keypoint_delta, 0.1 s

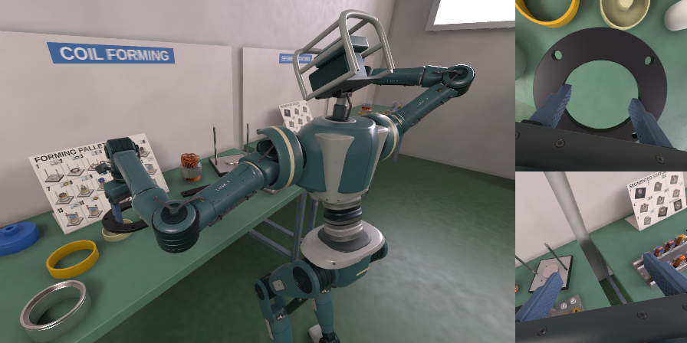R 344 154 1196, -44 47 77, 87 0 50, 110. L -374 435 599, -7 100 5, 50 0 87, 78. Base. Camera 599, 1 43 90, 100 -2 0

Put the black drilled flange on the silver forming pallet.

R501500500500501500500501500 L501473500514501528482501473 B500500500
